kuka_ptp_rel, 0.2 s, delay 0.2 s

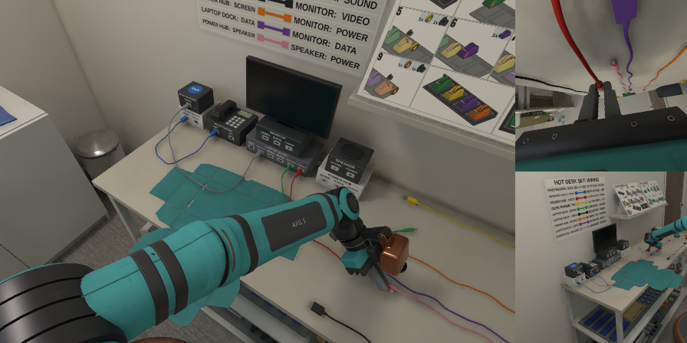R joints 10 4 113 -55 66 106, 648 -271 869, -1 -76 -65, 100 -1 -1, 11. Camera 226 -213 1555, 53 43 -73, 65 -76 3

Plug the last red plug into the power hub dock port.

PTP_REL {A1 -1.22, A2 -1.46, A3 0.78, A4 1.13, A5 -6.29, A6 -7.40}
GRIP(0.0)
